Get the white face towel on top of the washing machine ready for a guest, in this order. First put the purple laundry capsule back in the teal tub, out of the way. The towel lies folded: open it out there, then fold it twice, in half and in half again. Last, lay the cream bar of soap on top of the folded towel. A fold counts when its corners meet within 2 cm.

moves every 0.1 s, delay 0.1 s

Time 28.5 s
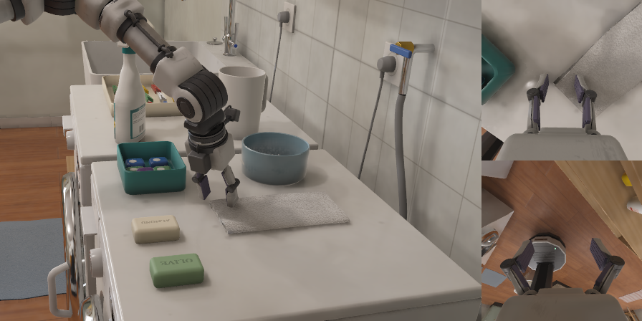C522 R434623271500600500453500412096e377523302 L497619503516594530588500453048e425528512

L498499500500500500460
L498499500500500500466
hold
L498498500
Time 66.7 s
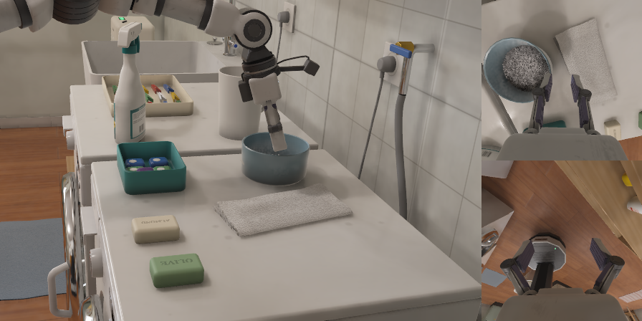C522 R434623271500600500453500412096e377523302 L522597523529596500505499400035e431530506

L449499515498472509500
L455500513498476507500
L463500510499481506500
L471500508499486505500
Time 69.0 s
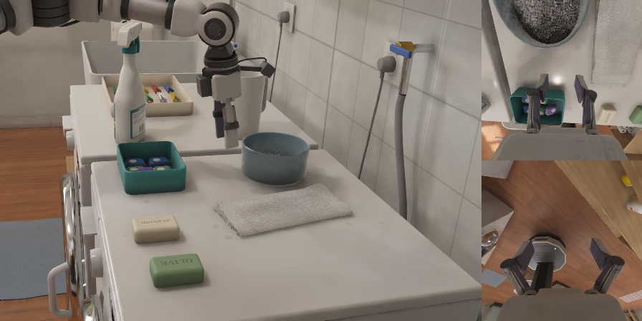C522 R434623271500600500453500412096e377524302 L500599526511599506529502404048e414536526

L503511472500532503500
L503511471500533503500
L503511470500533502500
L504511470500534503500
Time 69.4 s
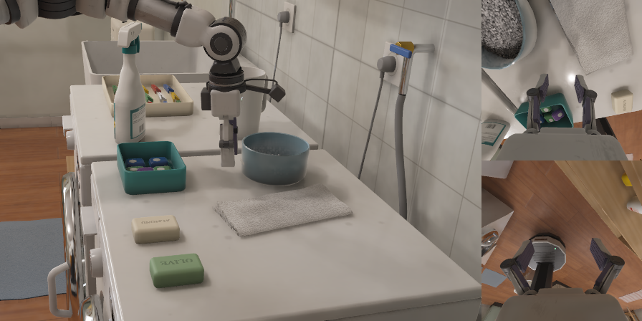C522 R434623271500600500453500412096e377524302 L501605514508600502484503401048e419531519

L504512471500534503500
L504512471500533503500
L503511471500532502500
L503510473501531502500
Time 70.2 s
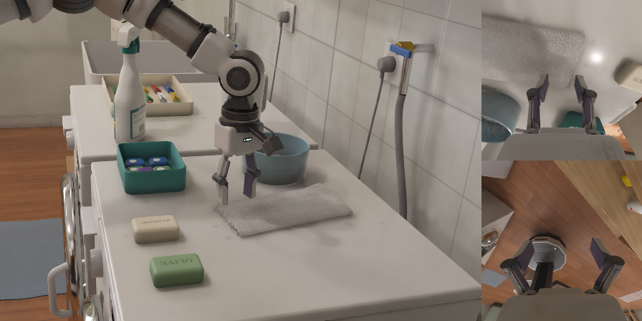C522 R434623271500600500453500412096e377523302 L505614493501600500416501446048e433525500

L499501493500508500500
L499500497
hold
hold
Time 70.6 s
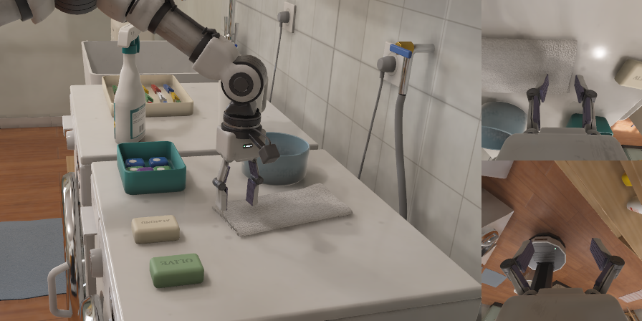C522 R434623271500600500453500412096e377523302 L506615491500600500411500455048e435525497

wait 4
L499498500
hold
hold
hold
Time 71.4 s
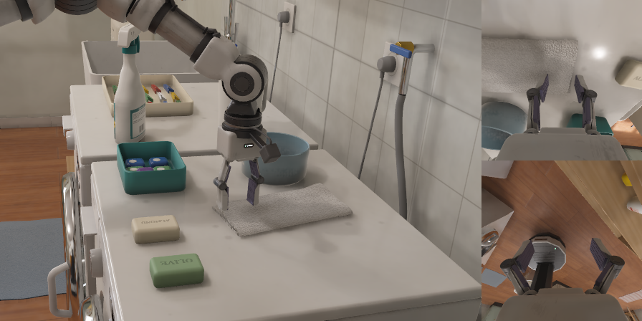C522 R434623271500600500453500412096e377523302 L506615491500600500411500455048e435525496

L497504499
L496510499500501500500
L497512499
L498510500
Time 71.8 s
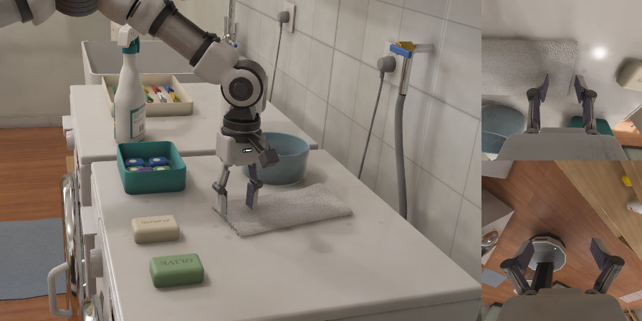C522 R434623271500600500453500412096e377523302 L505618490500600500411500455048e435525496

L498506500
L498504499
L498501499
hold
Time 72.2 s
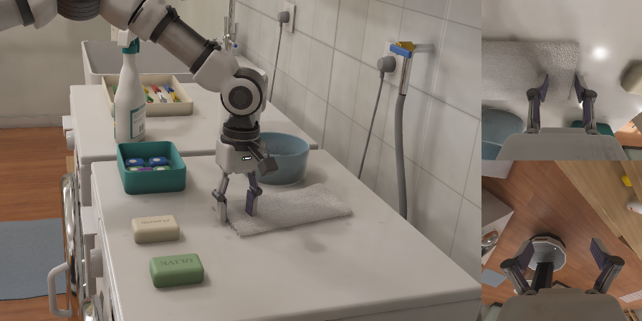C522 R434623271500600500453500412096e377523302 L505621490500600500410500455048e436527496

hold
hold
L498500500500500500460
L498499500500500500460
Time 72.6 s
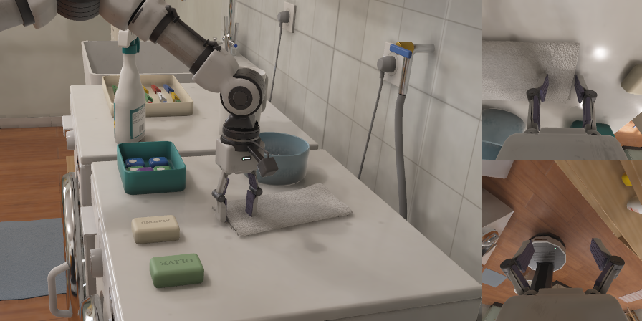C522 R434623271500600500453500412096e377523302 L505621490500600500410500455048e436527496

L498500500500500501490
L497501499500500501490
L498501499500500500490
L498500500500500500490
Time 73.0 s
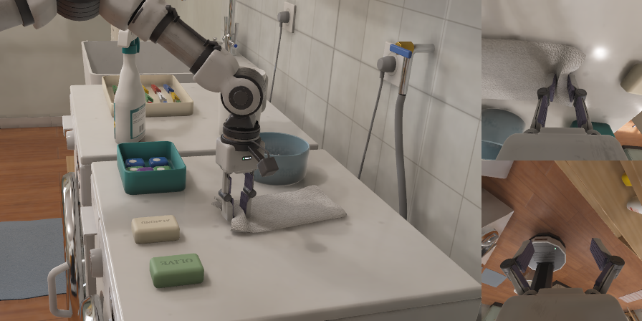C522 R434623271500600500453500412096e377523302 L505621490500600500410500455015e437527495

L498500500500500500493
L498500500500500500493
L498500500500500500493
L497500500500500501494
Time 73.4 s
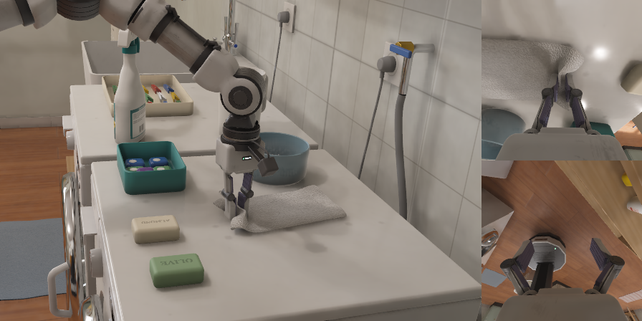C522 R434623271500600500453500412096e377523302 L506621490500600500410501455012e436527495

L497500500500500501494
L498500499500500500494
hold
hold
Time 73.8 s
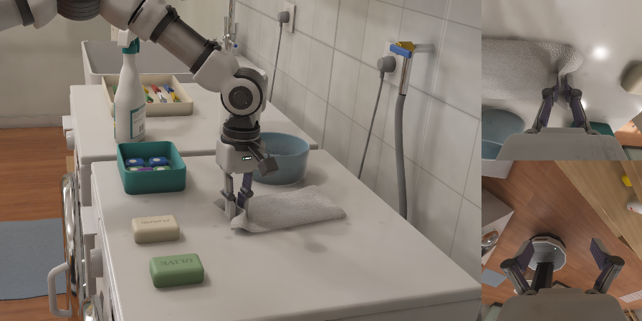C522 R434623271500600500453500412096e377523302 L506621490500600501410500455011e436527495

hold
L498500500
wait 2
L498494500
L500487501
L503477502500500499500
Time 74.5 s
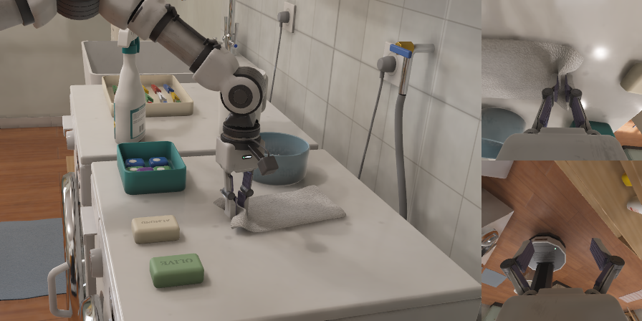C522 R434623271500600500453500412096e377523302 L506619490500600500410500455011e436527496

L506470504501500498500
L512467507502500496500
L519468511502500495500
L526473513503500494500
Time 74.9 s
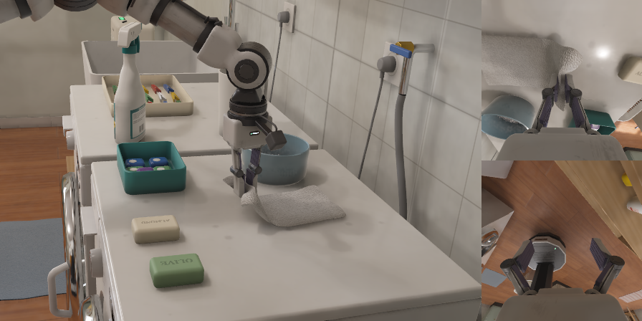C522 R434623271500600500453500412096e377523302 L510608493504600502411504456011e434523496

L530480516504500494500
L533490517505500493500
L534499517505500492500
L533509517505500490500
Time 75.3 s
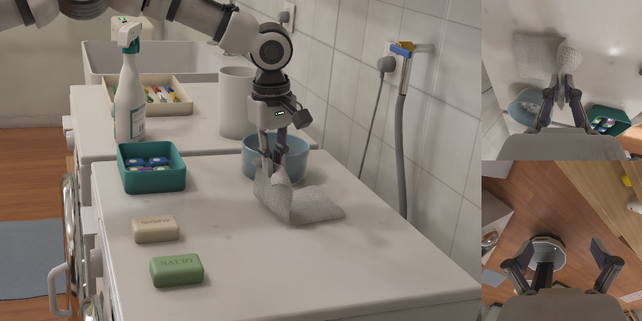C522 R434623271500600500453500412096e377523302 L523602499512599506411513456010e439526490

L530516516505500490500
L524523513505500490500
L518525510504500491500
L511522507503500492500
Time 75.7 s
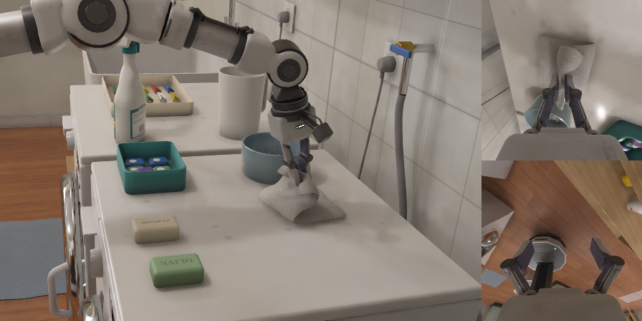C522 R434623271500600500453500412096e377523302 L535609505524596512414527457010e445538483

L506516504503500494500
L501508502
L498502500
hold
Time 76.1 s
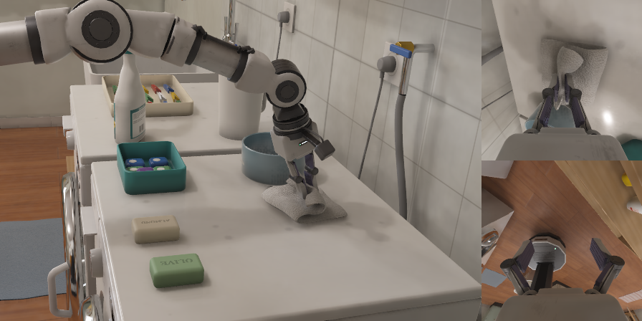C522 R434623271500600500453500412096e377523302 L538615506530594515416533458010e447543482

hold
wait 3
L497500499
hold
hold
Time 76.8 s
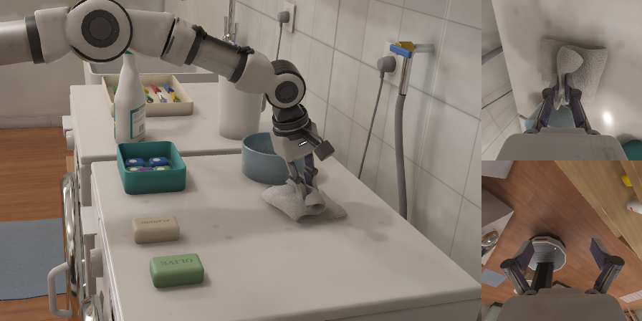C522 R434623271500600500453500412096e377523302 L538616506530594515416533458010e447543483

hold
L497498499500500500530
hold
hold
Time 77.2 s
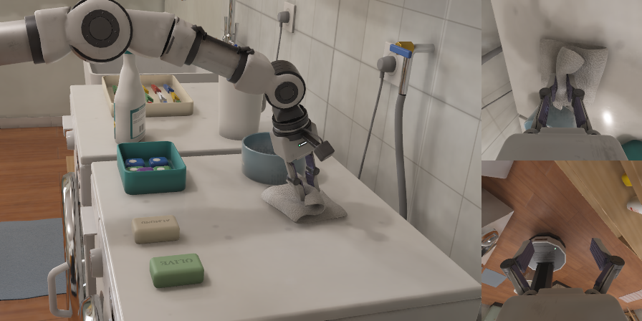C522 R434623271500600500453500412096e377523302 L538616506530594515416533458024e447543483

hold
hold
hold
L497499500
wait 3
L503492502502500496534
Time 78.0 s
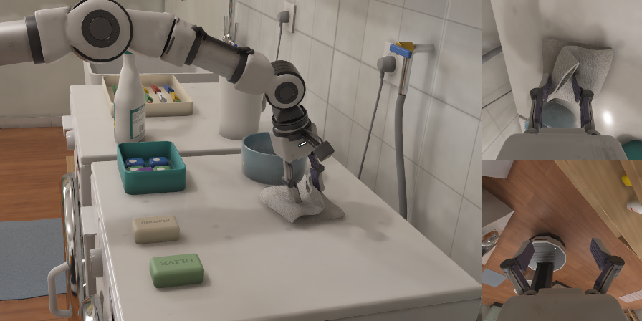C522 R434623271500600500453500412096e377523302 L538616506530594515416533458040e447543483

L509484505504500492500
L509474505505500491500
L504469503504499492500
L489472495500493495500
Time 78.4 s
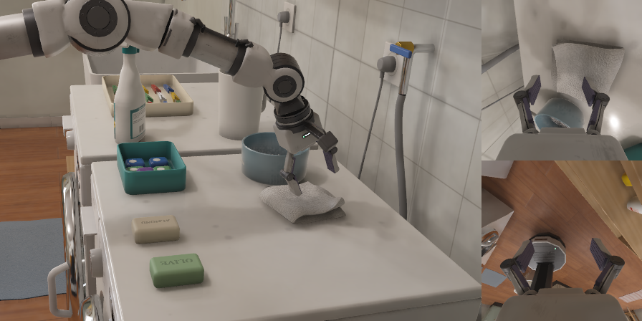C522 R434623271500600500453500412096e377523302 L542609508538590519419543460074e446539484

L473479487496485499500
L463486481492478501500
L459489480490474503500
L454491478489471504500
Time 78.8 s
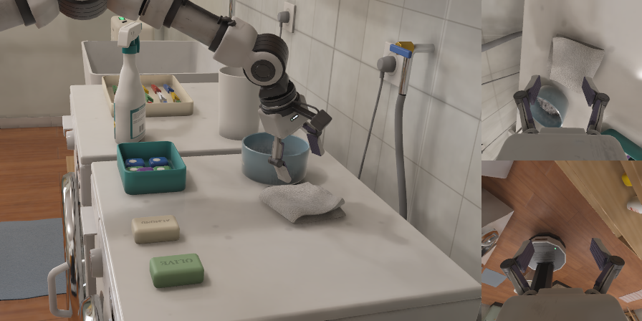C522 R434623271500600500453500412096e377523302 L532602503536591521431541440074e439526490

L451493476489471504500
L449495475489470504500
L449496475489471505500
L449499476489472505500
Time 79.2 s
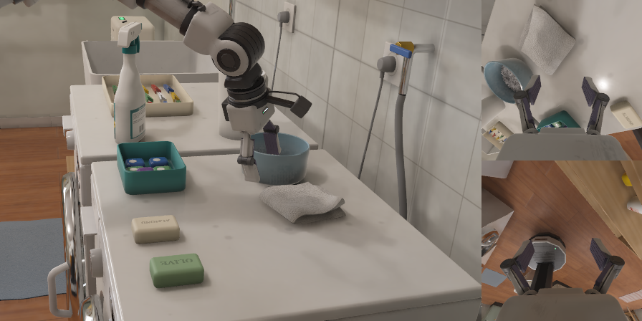C522 R434623271500600500453500412096e377523302 L514599494524595519460528413074e430517498

L449501475489474504500
L448503475490476504500
L449505475491478504500
L449507475491478504500
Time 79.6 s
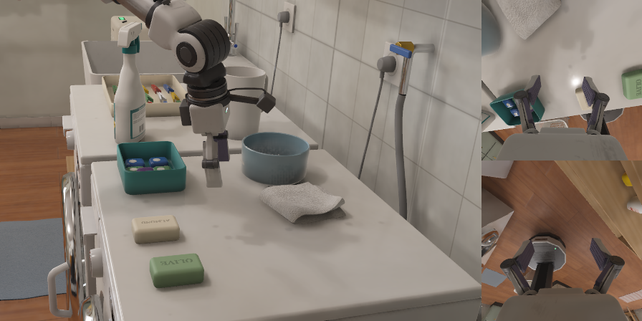C522 R434623271500600500453500412096e377523302 L494599484515598513491514401074e421516508

L451508476491478504500
L457508479492481504500
L464507483493484504500
L473506488495488503500
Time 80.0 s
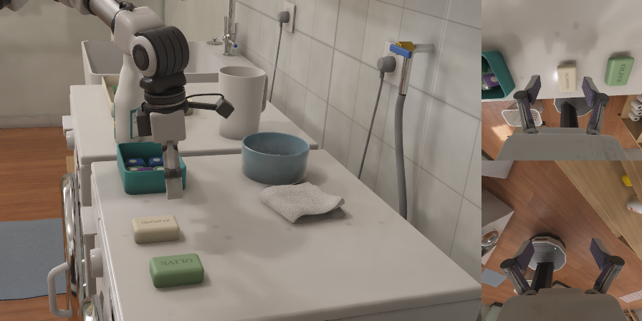C522 R434623271500600500453500412096e377524302 L477603475509599505518503402074e414523520

L480504492497492502500
L488502495498495502500
hold
hold
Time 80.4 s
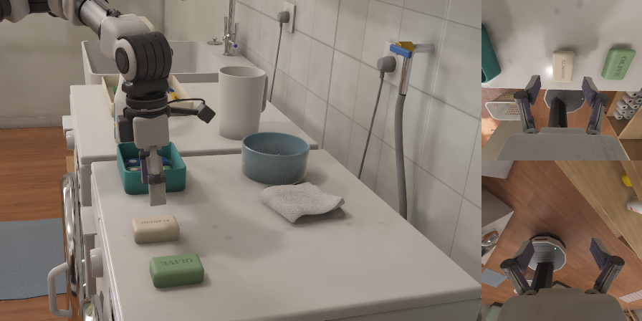C522 R434623271500600500453500412096e377524302 L471604472507600502529500404074e412530525

hold
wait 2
L498499501
hold
L498499501
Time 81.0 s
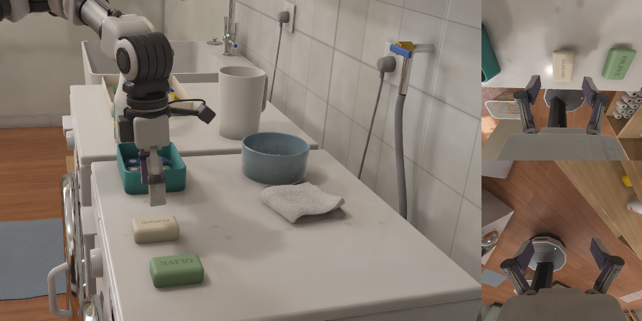C522 R434623271500600500453500412096e377523302 L471604472506600501529500404074e412530525

hold
hold
L505497505500501499476
L514496510501503498500
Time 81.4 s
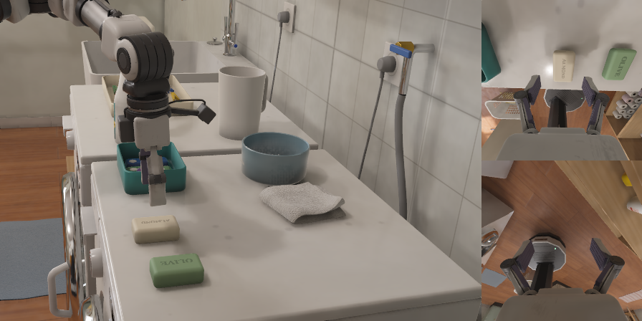C522 R434623271500600500453500412096e377523302 L471604473506600501529500404074e412530525

L523495515501504498500
L529494518501505498500
L536493521501505497500
L542492524501506496500
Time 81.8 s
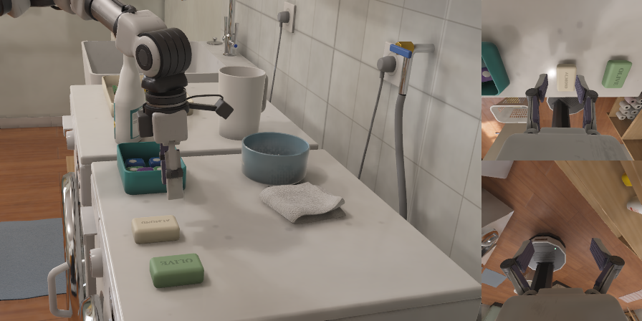C522 R434623271500600500453500412096e377524302 L480603478508600502524500403050e414526521

L545494526501506495500
L547496527502506494500
L547501526502504494500
L546505525502501493500
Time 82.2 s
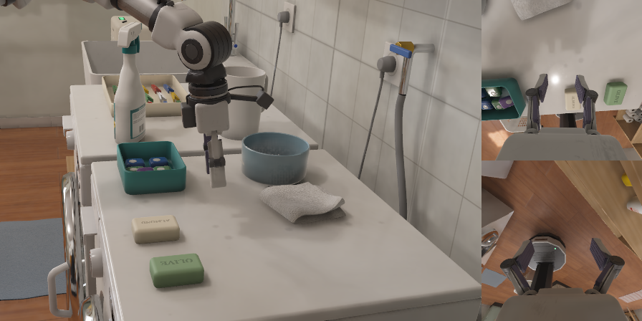C522 R434623271500600500453500412096e377523302 L498601488513599502516500401050e421520512

L546508524501500493500
L546510524501500493500
L547510525502500493500
L545511524502500493500
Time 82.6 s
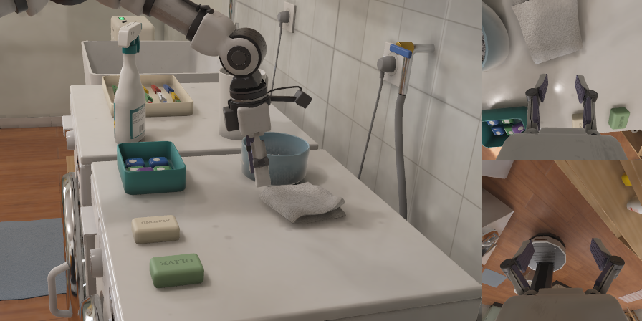C522 R434623271500600500453500412096e377523302 L517605497520598502515499401050e432523499

L538514520502500493500
L529518515501500494500
L517520509
L507520504
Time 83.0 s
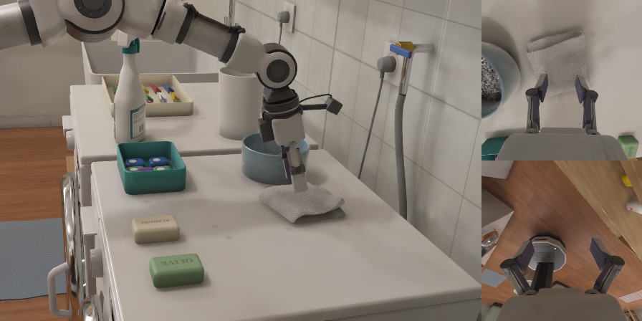C522 R434623271500600500453500412096e377523302 L534611505527596504514500401050e443537488

L501515501
L498508500
L497503500
hold
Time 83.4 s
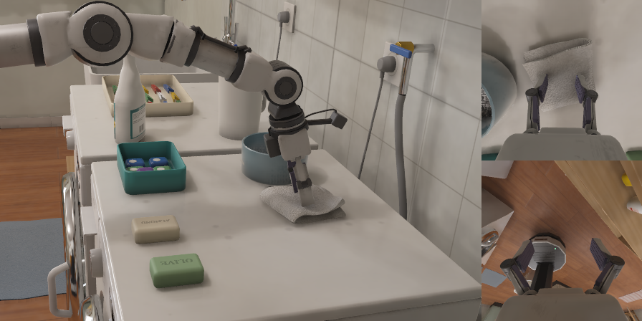C522 R434623271500600500453500412096e377523302 L536617506529596504514500401050e446545485

L496500496
L495499491
L493499485
L492498482
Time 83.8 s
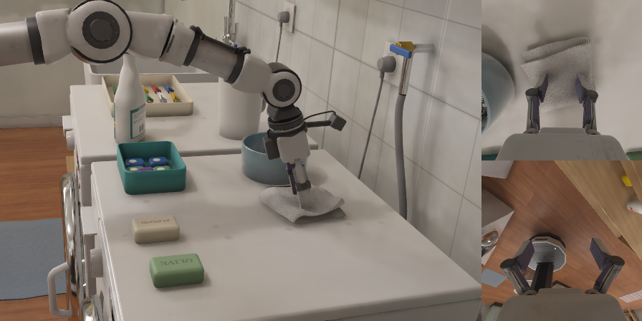C522 R434623271500600500453500412096e377523302 L536618505529596504515500401050e446543485

L492499481
L493499482
L494499486
L495499490
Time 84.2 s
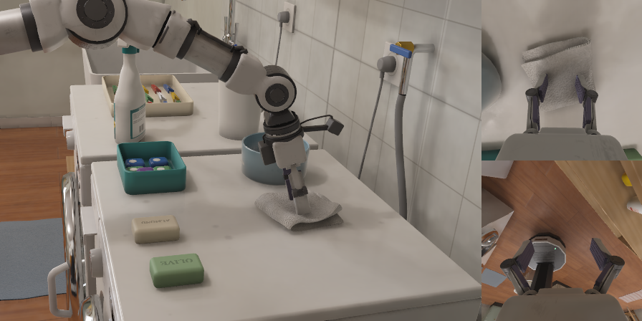C522 R434623271500600500453500412096e377523302 L534618498529596504515500401050e444537485

hold
L497498497
L498493499
L498487499
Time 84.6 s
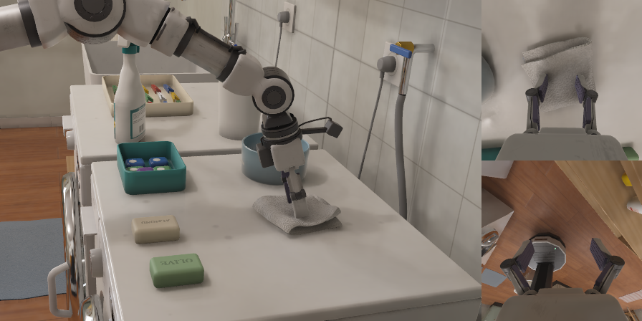C522 R434623271500600500453500412096e377523302 L533618495529596504515500401050e444535485

L498481500
L498479500
L498484500
hold
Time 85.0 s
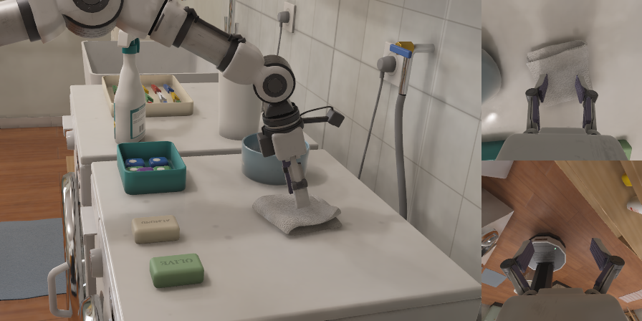C522 R434623271500600500453500412096e377523302 L533612495529596504515500401050e443532486

hold
hold
hold
L497498499
